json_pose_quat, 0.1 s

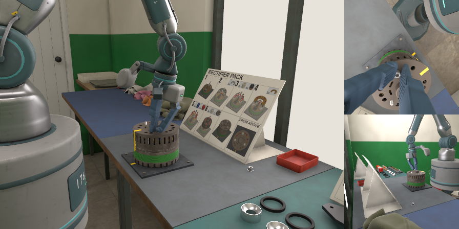R 361 155 135, -18 12 -98, -82 53 22, 10. Camera 328 -631 399, 10 96 -27, 99 -11 0
{"arm": {"position": [0.361, 0.155, 0.135], "rotation": [0.053, 0.478, -0.872, -0.096], "gripper": 0.010}}

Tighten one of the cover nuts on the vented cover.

{"arm": {"position": [0.360, 0.157, 0.134], "rotation": [0.044, 0.408, -0.906, -0.104], "gripper": 0.008}}
